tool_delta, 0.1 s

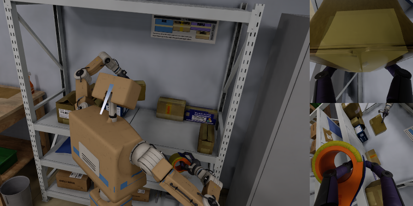R 235 872 1088, -48 10 87, 41 -86 32, 20, tips 0 -23 146, 0 13 146. L -123 623 1602, 69 71 17, -24 0 97, 97, tips 0 58 146, 0 -55 147. Base. Camera 976, 3 43 90, 100 -7 0

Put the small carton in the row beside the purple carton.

R500501500500500500485t500528487i500465480 L500500500500500500486t500485501i500525500 B532478462
